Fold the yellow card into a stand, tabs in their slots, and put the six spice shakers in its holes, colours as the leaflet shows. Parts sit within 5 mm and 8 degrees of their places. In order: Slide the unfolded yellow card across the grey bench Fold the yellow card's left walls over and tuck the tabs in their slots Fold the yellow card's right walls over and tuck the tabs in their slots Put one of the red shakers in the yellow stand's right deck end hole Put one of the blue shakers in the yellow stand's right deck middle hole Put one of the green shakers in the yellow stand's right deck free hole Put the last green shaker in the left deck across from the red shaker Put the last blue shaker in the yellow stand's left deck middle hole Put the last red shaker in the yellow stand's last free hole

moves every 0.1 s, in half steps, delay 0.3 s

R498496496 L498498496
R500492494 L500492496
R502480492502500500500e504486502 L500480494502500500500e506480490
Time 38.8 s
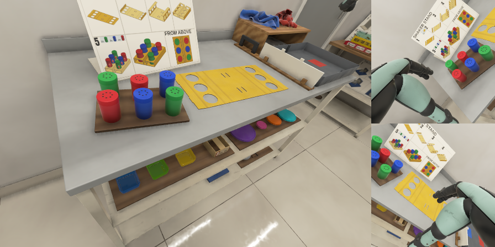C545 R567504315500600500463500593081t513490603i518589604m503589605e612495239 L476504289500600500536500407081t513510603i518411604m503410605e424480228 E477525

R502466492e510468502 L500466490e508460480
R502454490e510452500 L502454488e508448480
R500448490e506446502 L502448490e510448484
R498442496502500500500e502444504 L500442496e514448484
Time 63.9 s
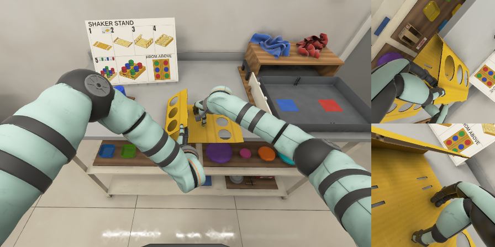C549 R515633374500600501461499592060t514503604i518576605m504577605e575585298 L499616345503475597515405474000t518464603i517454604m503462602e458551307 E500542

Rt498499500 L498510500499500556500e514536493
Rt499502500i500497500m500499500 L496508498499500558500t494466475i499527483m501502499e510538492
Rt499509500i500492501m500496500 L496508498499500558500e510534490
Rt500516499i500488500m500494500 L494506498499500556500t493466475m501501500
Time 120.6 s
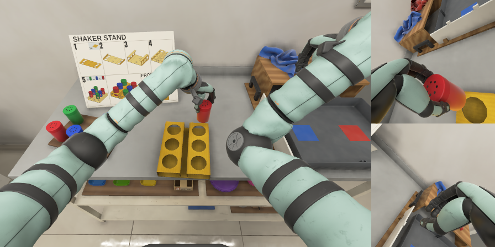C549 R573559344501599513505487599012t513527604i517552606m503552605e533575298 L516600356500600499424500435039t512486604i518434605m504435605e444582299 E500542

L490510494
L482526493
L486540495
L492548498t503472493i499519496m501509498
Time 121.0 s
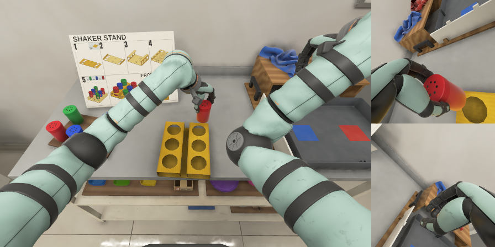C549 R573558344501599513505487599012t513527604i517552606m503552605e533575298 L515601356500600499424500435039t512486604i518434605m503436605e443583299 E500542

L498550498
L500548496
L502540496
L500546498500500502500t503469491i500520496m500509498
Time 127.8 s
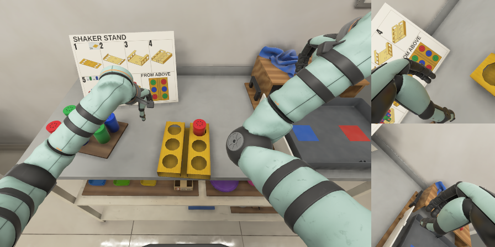C549 R573558344501599513505487599012t513527604i517552606m503552605e534575298 L459605357501600500496500400063t513499604i518423606m504423605e411593285 E500542

L402514500500464502500
L426518501500478502500
L450518500
L472512501
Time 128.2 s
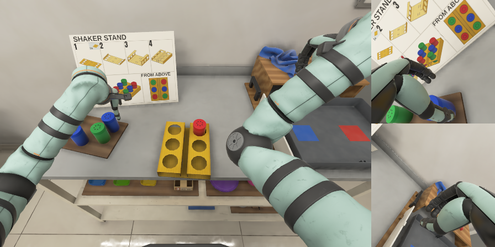C549 R573558344501599513505487599012t513527604i517552606m503552605e534575298 L435607359501600500529499404063t513499604i518423606m504423605e403593280 E500542

L488506499
hold
hold
hold
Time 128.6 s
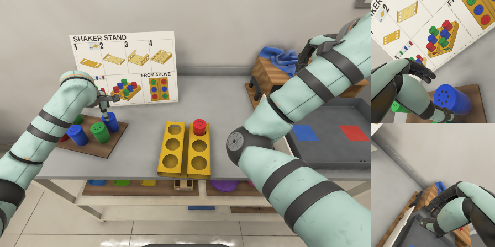C549 R573558344501599513505487599012t513527604i517552606m503552605e534575298 L428611360500600500533500406063t513499604i518423606m504423605e400593277 E500542

hold
hold
L504496498
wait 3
L500514492
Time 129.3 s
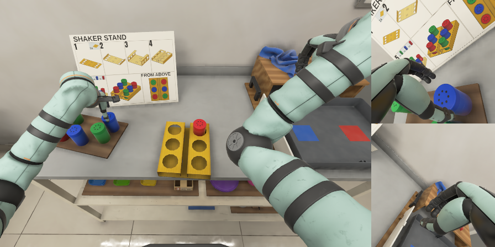C549 R573558344501599513505487599012t513527604i517552606m503552605e534575298 L428611360500600500533500406063t513499604i518423606m504423605e400593277 E500542

L499534486
L501538488
L500528496
L500514498
L502502498
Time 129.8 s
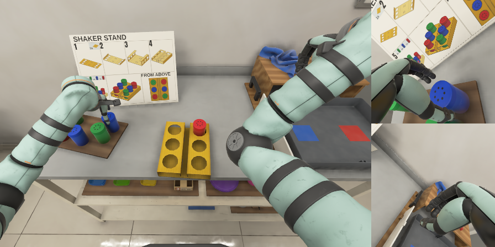C549 R573558344501599513505487599012t513527604i517552606m503552605e534575298 L428616359500600500533500406063t513499604i518423606m504423605e400595275 E500542

hold
hold
Lt500497500i500501500m500503500
Lt500491500i500506500m500508500
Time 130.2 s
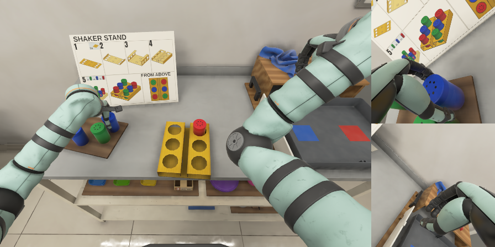C549 R573558344501599513505487599012t513527604i517552606m503552605e534575298 L428619359500600500533500406063t513499604i518423606m504423605e400596274 E500542

Lt500487500i500510500m500512500
Lt500488500i500510500m499512500
Lt500490500i500510500m499505500
Lt500502500i500501500m500500499
Lt501486498i500509499m500505499
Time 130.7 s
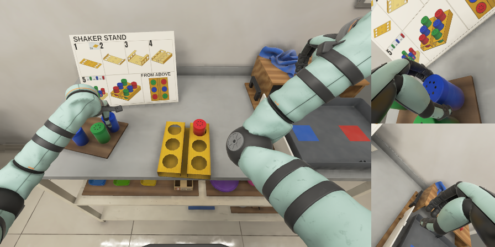C549 R573558344501599513505487599012t513527604i517552606m503552605e534575298 L428619359500600500533500406043t513488604i518431606m504433605e400596274 E500542

Lt502469491i499519495m501511497
L502494498t504457483i499528492m500516496
L502480496i499527492
L502462496t504458483i500530491m501518495
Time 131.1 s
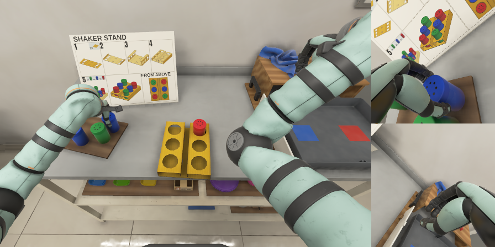C549 R573558344501599513505487599012t513527604i517552606m503552605e534575298 L428619359500600500533500406040t513487604i518434606m503435605e400596274 E500542

L502440498t504458482
L506420498500502500500t504461484i499528491m501516495
L536412494500516500500t504465488i497523494m500514496
L573416483500532500500t504470491i497520495m500512497
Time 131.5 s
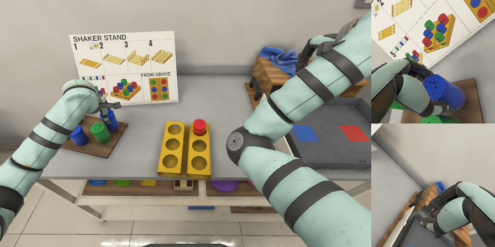C549 R573558344501599513505487599012t513527604i517552606m503552605e534575298 L428612358500600500533500406039t512486605i520434606m504435605e400594276 E500542

L601442475500546500500t504474493i498518496m501511497
L618472469500556500500t503476494i498516497m501510498
L624492468498562500500t502478495i498515497m500509498
L624500468498562500500
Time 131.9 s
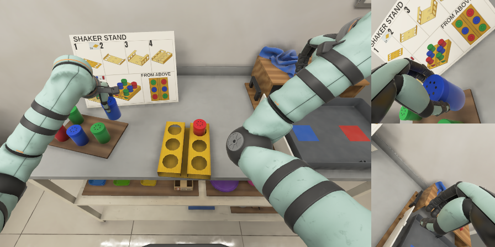C549 R573558344501599513505487599012t513527604i517552606m503552605e534575298 L441596355500600500512500401039t513486605i519434605m503435605e402589282 E500542

L622504467500562498500t502475494i499516497m500510498e549516518
L622506466500562498500t503471492i499519496m501511497e555518519
L624502464498560498500t503467489i499522494m501512496e559510523
L626498464498558498500t503466489m501513496e565504527
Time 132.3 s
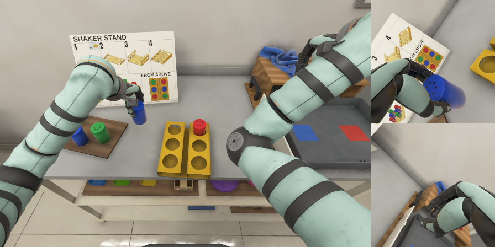C549 R573559344501599513505487599012t513527604i517552606m503552605e534575298 L467596347499600500466500406040t513487605i518434605m503436605e411591286 E500542

L628500466500548498500t503465488i499523494e573502527
L624506470500534498500e575504523
L603510475500520498500t503466489e567506513
L579514480500510498500t502467490i499521495m501512497
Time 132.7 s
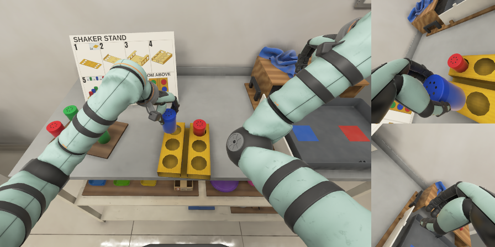C549 R573559344501599513505487599012t513527604i517552606m503552605e534575298 L493597339499600500431499427039t513487604i517434605m503436605e424592291 E500542

L555510484t502469490i500520495m501511497
L535506490t502470491i500519496
L516502493t502472492i499518496m501510497
L504498496
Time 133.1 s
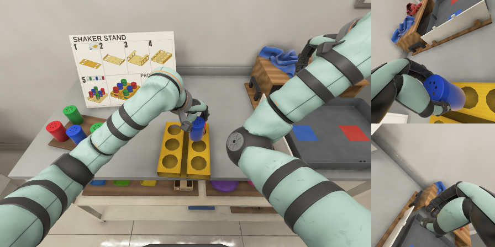C549 R573559344501599513505487599012t513527604i517552606m503552605e533575298 L511600334500600500424499435039t513487605i518434605m503436605e436593293 E500542

Lt501473493i499517496
hold
hold
hold
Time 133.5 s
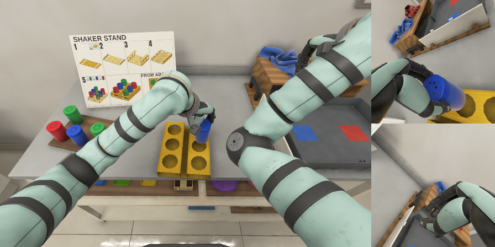C549 R573559344501599513505487599012t513527604i517552606m503552605e533575298 L513600334500600500424500435039t513487605i518434605m503436605e438593293 E500542

Lt502472492i499518496
L496498498t502470491i499519496m501511497
Lt502469491
Lt503468490i499521495m501512497
L500496498
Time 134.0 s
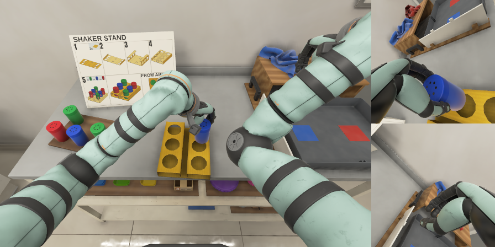C549 R573559344501599513505487599012t513527604i517552606m503552605e533575298 L513600334500600500424500435039t513487604i518434605m503436605e437593293 E500542

hold
L500506498
L498522500
L498534502t503469491i498520496
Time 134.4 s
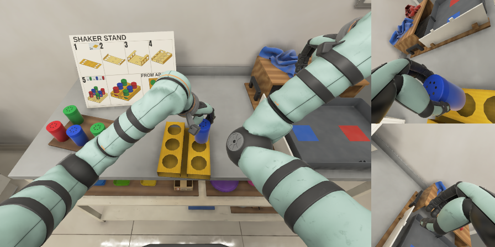C549 R573559344501599513505487599012t513527604i517552606m503552605e533575298 L513600334500600500424500435039t513487604i518434605m503436605e437593293 E500542

L500542500
L500546498
L498548498t502470491
L498544498
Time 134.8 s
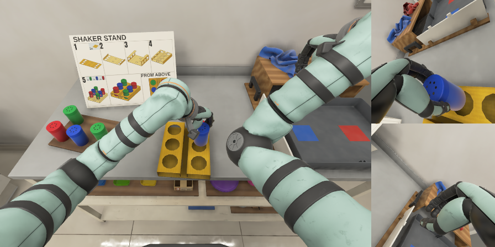C549 R573559344501599513505487599012t513527604i517552606m503552605e533575298 L513608334500600500424500435039t513487604i517434605m503436605e437597290 E500542

L498536496t502471492i500519496m501511497
L496526496
L496516498
L498508498
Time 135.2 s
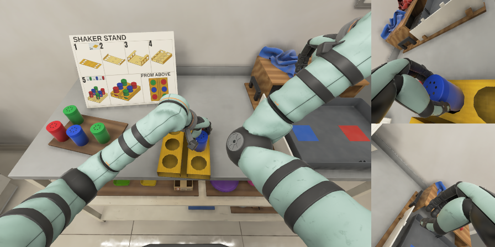C549 R573559344501599513505487599012t513527604i517552606m503552605e533575298 L513618334500600499424500435039t513487604i517434606m503436605e436602286 E500542

hold
hold
hold
Lt501485498i499509499m501505499
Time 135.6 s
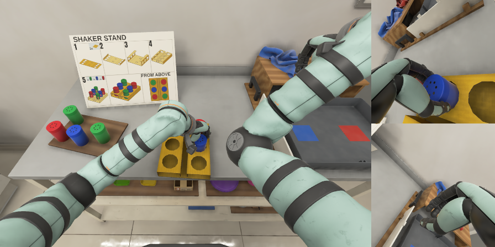C549 R573559344501599513505487599012t513527604i517552606m503552605e533575298 L512621334500600500424500435039t513487604i518434606m503436606e435603285 E500542

Lt500500499i500501500m500501500
Lt500501500i500499500m500499500
Lt500501500i500498500m500498500
Lt500501500i500498500m500498500
Lt500501500i500497500m500497500
Lt500507500i500493500m500492500
Lt500510500i500490500m500490500
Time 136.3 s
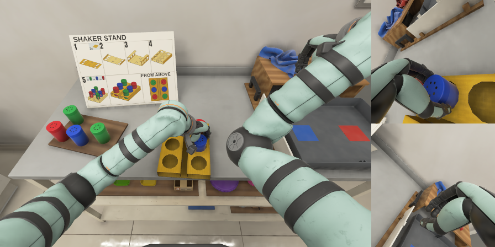C549 R573559344501599513505487599012t513527604i517552606m503552605e533575298 L512621334500600500424500435044t513490604i518432606m503434606e435603285 E500542

Lt500508500i499493500
Lt500504500i499497500
hold
hold
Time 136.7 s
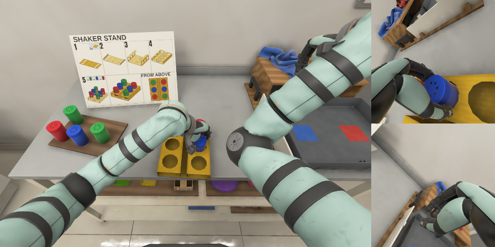C549 R573559344501599513505487599012t513527604i517552606m503552605e533575298 L512621334500600500424500435060t513497605i518424606m503425606e435603285 E500542

L500488498
L500474498
L498454500t500499500
L496434502e507476522
L470436503500494500500
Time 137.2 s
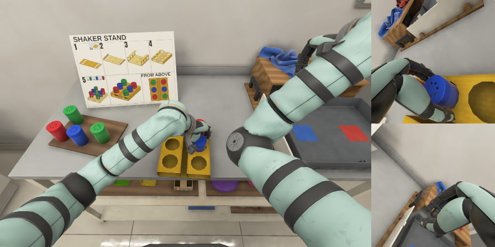C549 R573559344501599513505487599012t513527604i517552606m503552605e533575298 L512619334500600500424500434064t513499605i517422606m503423606e435602286 E500542

L428452509500484500500
L395470509500476502500
L382484507500474502500
L378494504500474500500e426506465
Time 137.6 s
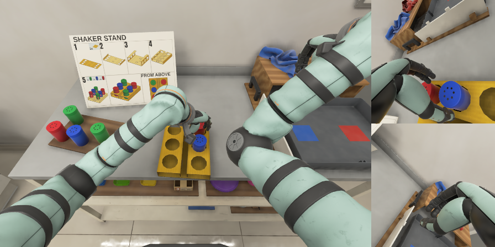C549 R573559344501599513505487599012t513527604i517552606m503552605e533575298 L507607335500600500427500432063t513498604i517422606m503423606e431598289 E500542

L378498504500474500500e430508459
L376500506500472502500e430502459
L373502508498472502500e432498457
L375502508498472502500e438494455
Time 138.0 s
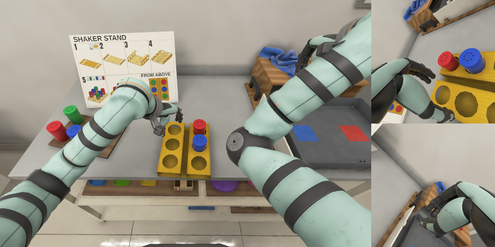C549 R573559344501599513505487599012t513527604i517552606m503552605e534575298 L482605338501600500441501419063t513498604i517422606m503423606e414599282 E500542

L379498509500472502500e446492457
L382498507500474502500e452492458
L379502509500474502500e456492458
L389508509500478502500e466494462
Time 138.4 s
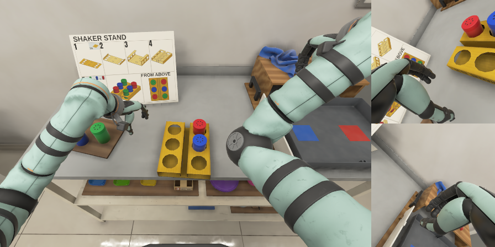C549 R573559344501599513505487599012t513527604i517552606m503552605e534575298 L455605342501600500459500409063t513498604i517422606m503423606e400598273 E500542

L412516508500486500500e479502469
L438520505
L462516504500498502500
L480508501
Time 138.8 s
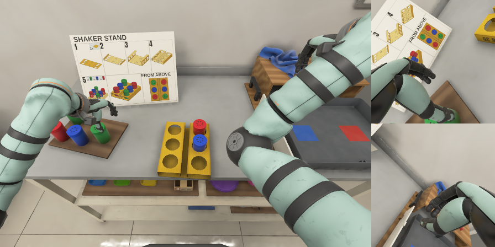C549 R573559344501599513505487599012t513527604i517552606m503552605e534575298 L430607345501600500475500403063t513498604i517422606m503423606e392597265 E500542

L494502500
L500498498
hold
hold
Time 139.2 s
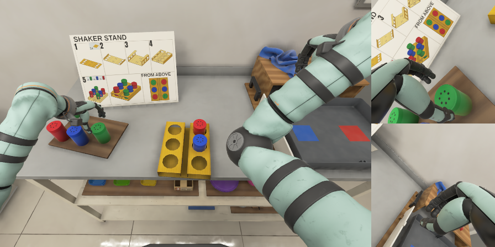C549 R573559344501599513505487599012t513527604i517552606m503552605e534575298 L423610346501600499477500403063t513498604i517422606m503423606e391597263 E500542

hold
hold
L504496498
L506496498
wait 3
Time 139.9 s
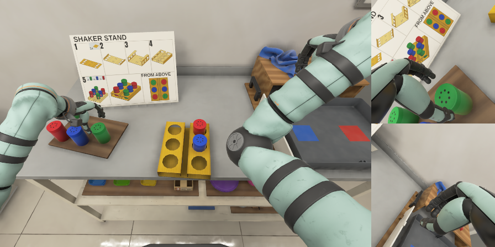C549 R573559344501599513505487599012t513527604i517552606m503552605e534575298 L423610346500600499477499403063t513498604i517422606m503423606e391597263 E500542

L498516496
L496536494
L498538494
L500530496
L500516498
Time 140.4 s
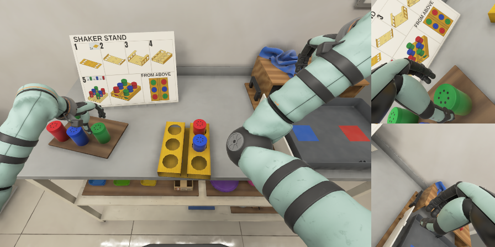C549 R573559344501599513505487599012t513527604i517552606m503552605e534575298 L422613346500600499477499403063t513498604i517422606m503423606e392599261 E500542

hold
hold
hold
Lt500494500i500503499m500505499
